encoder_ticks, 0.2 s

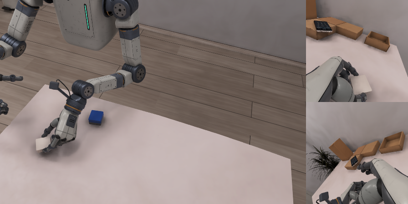R joints 26 21 -7 98 -93 69 -149, 467 -29 204, -27 93 -24, 96 27 -1, 96, tips 15 -12 123, 21 106 124, 4 106 125, -13 107 122, -28 104 102. L joints 7 13 -21 110 -2 -54 83, 517 75 40, 46 -61 -64, -80 -60 0, 26, tips 15 -18 124, 15 -75 125, 6 -43 66, -10 -41 58, -21 -40 53. Torso joints 539. Camera 838 511 782, -64 -15 -75, -31 95 7
2345,2282,1968,3162,993,2835,357,96,15,-12,123,21,106,124,4,106,125,-13,107,122,-28,104,102,2125,2201,1811,3299,2021,1432,2995,26,15,-18,124,15,-75,125,6,-43,66,-10,-41,58,-21,-40,53,539

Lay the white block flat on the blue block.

2345,2282,1968,3163,992,2835,358,96,15,-12,123,21,106,124,4,106,125,-13,107,122,-28,104,102,2138,2255,1833,3388,2116,1360,2958,11,16,-29,122,16,-63,123,6,-44,64,-10,-42,56,-21,-40,52,539
